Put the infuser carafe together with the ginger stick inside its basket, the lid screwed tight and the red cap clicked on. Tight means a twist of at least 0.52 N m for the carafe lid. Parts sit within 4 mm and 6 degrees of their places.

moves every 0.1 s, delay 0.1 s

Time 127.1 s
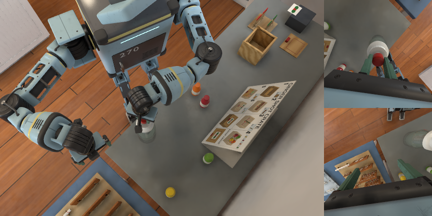C569 R439737291500600500580500560108e373705323 L484748328500600500405500533031e546701374

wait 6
L500501500
L500502500
L500502500
L500502500
L500502500
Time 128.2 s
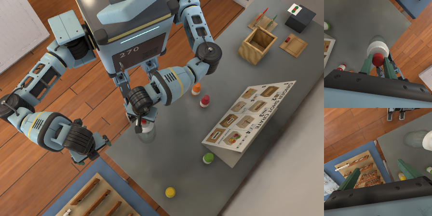C569 R439737291500600500580500560108e373705323 L484748328500600500405500533031e546701374

L500502500e500497500
L500502500
L500502500
hold
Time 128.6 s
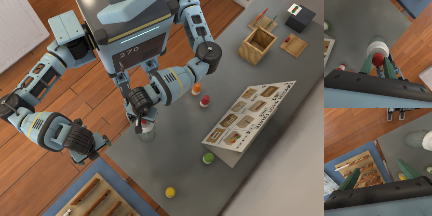C569 R439737291500600500580500560108e373705323 L484749328500600500405500533031e546701374

L500501500
L500502500
L500502500
L500502500
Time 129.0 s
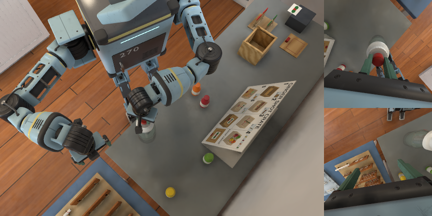C569 R439737291500600500580500560108e373705323 L484750328500600500405500533031e546701374

hold
L500502500
hold
L500502500
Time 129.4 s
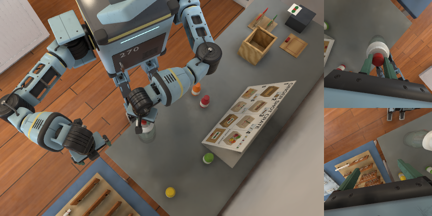C569 R439737291500600500580500560108e373705323 L484751328500600500405500533031e546702374

hold
L500502499
hold
L500503500
hold
L500504500
hold
L500505500
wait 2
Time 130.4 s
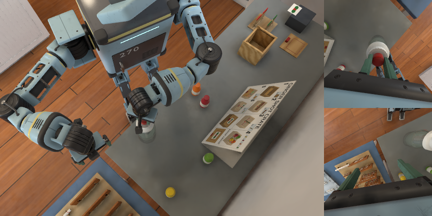C569 R439737291500600500580500560108e373705323 L484751328500600500405500533031e546702374

L500505499
L500506499
hold
L500507499
hold
L500508499
hold
L500509499
hold
L500510499
hold
hold
L500511499
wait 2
R500501499 L500501499
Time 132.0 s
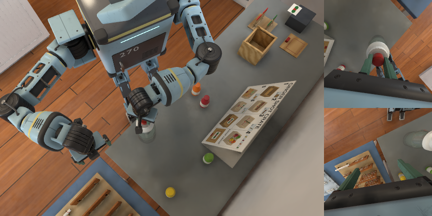C569 R439737291500600500580500560108e373705323 L484751328500600500406500533031e546702374

hold
hold
R500499500
hold
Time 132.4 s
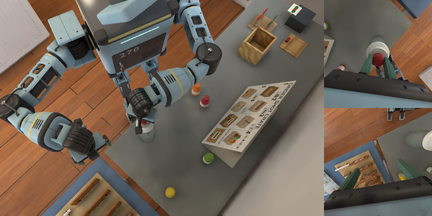C569 R439737291500600500580500560108e373705323 L484751328500600500405500533031e546702374

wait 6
L500500500
hold
L500499499
hold
hold
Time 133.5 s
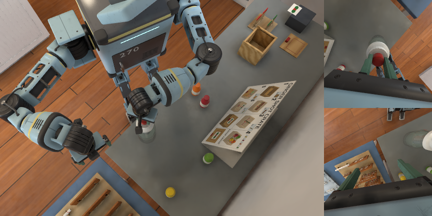C569 R439737291500600500580500560108e373705323 L484751328500600500405500533031e546702374

hold
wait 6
L500500500500500500529
hold
hold
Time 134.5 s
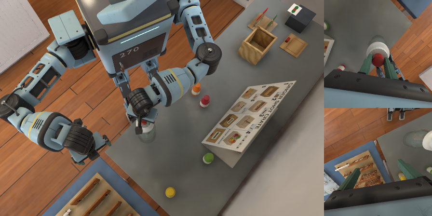C569 R439737291500600500580500560108e373705323 L484751328500600500405500533040e546702374

hold
L500500500500500500505
L500494500
L500487500500500500510
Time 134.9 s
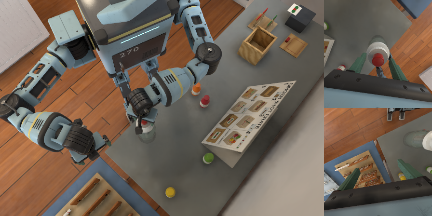C569 R439737291500600500580500560108e373705323 L484751328500600500405500533065e546702374

L500480501
L501476502500500500508
L507477508
L515482515500500500505
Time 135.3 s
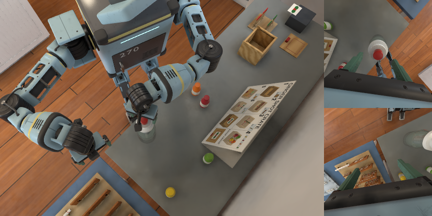C569 R439737291500600500580500560108e373705323 L484742329500600500405500533083e546698374

L520489521
L523495524501500500504e529496511
L523498524
L523497524500500500504
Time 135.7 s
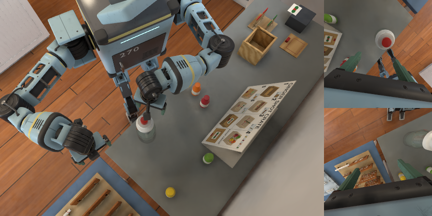C569 R439737291500600500580500560108e373705323 L493737338500600500405500533092e556696378

L523498524
L523498524501500500504
L523498524
L524498524501500499505
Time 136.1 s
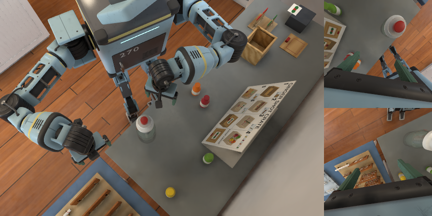C569 R439737291500600500580500560108e373705323 L503736348500600500405500533100e569696384

L524498524
L522497523500500500503
L521497523e523497521
L520498521e520492521
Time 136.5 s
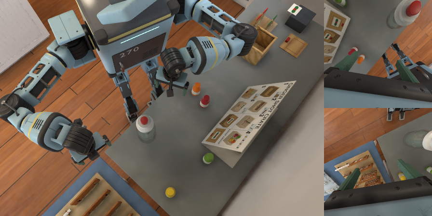C569 R439737291500600500580500560108e373705323 L513735359500600499405500533108e580697392

L516498516e515493517
L511498512
L506498506
hold
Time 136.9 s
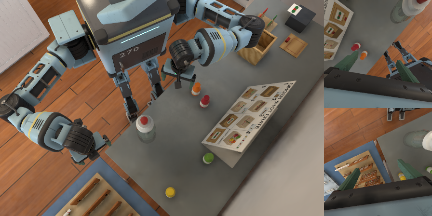C569 R439737291500600500580500560108e373705323 L519734365500600499405500533108e587694400

hold
hold
hold
hold
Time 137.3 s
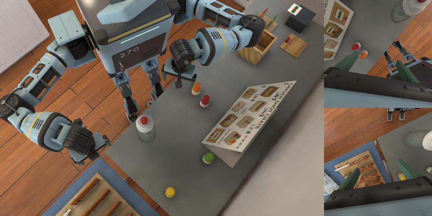C569 R439737291500600500580500560108e373705323 L520734365500600500405500533108e587694400

hold
hold
hold
hold
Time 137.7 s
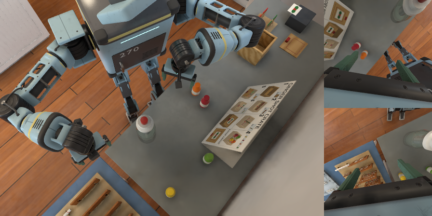C569 R439737291500600500580500560108e373705323 L520734365500600500405500533108e587694400

done
